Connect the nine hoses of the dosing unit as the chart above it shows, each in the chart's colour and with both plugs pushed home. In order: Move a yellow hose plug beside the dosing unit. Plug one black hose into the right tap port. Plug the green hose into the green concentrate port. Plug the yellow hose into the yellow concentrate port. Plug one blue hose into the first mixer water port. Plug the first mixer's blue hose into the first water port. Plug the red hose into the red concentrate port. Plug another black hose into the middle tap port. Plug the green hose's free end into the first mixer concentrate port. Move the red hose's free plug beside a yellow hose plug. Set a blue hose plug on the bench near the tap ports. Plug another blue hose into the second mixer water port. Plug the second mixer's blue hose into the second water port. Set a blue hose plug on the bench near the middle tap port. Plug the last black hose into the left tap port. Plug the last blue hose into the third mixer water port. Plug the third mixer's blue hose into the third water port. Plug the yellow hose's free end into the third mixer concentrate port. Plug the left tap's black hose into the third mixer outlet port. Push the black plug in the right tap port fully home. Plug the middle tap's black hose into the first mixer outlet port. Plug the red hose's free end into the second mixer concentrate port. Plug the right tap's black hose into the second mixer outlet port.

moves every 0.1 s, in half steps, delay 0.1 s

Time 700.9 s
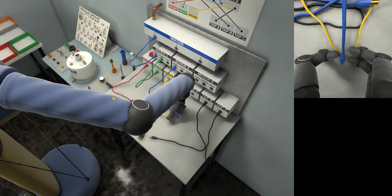C553 R529787432486598513559498581025t500476659i515523660m485523660e483649344

R500498498508502512500
R500496498510502514500
R500496498510502514500
R500494498510502514500
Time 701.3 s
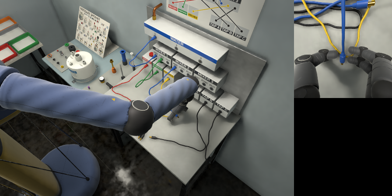C553 R529787431478596518560498580025t500476659i515523660m485523660e483651344

R500494500510502514500
R500496498510504512500
R498496498508502508500
hold
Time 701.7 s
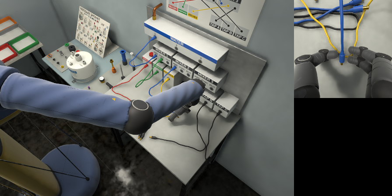C553 R530786431469592526562499578025t500476659i515523660m485523660e482653346

hold
hold
R494498498
R492500496
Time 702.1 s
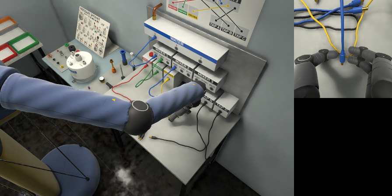C553 R530786431468591527562498578025t500476659i515523660m485523660e482653346

hold
R496496500
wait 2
Rt500504500i500495500m500495500
Rt500505500
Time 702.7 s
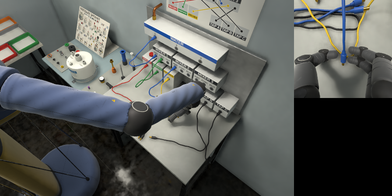C553 R529787431468591527562498578025t500476659i515523660m485523660e482654345

Ri500495500m500495500
Rt500503500i500495500m500495500
Rt500503500i500495500m500495500
Rt500503500i500495500m500495500
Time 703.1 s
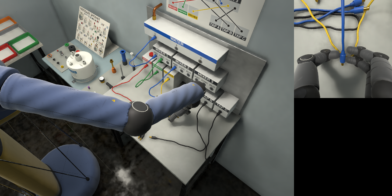C553 R529787431468591527562498578015t500480659i515517660m485518660e482654345

Rt500499500i500494500m500500499
Ri500498499m500501499
Rt500502498i500498498m500497498
Rt500505498i500498498m500495499
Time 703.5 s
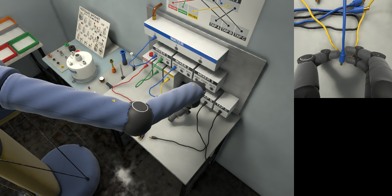C553 R529787431468591527562498578012t500480659i515512661m485516660e482654345

Rt500505498m500495499
hold
hold
Rt500504498
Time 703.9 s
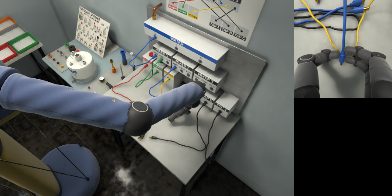C553 R529786431468591527562498578010t500481659i515513660m485515660e482653345

hold
hold
hold
hold
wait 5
